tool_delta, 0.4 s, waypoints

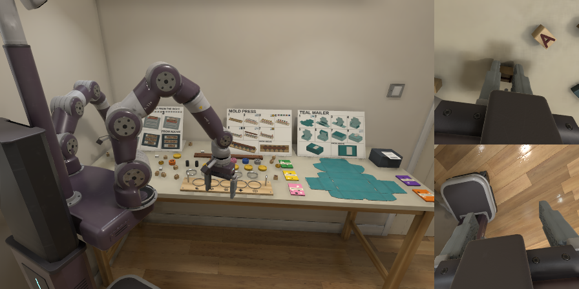R 16 527 740, -1 100 0, 89 1 -45, 94. L -581 650 1230, 0 100 0, 47 0 -88, 21. Base. Camera 674, 0 41 91, 100 -1 0

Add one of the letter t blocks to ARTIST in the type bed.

R500500500 L500503450500500494495
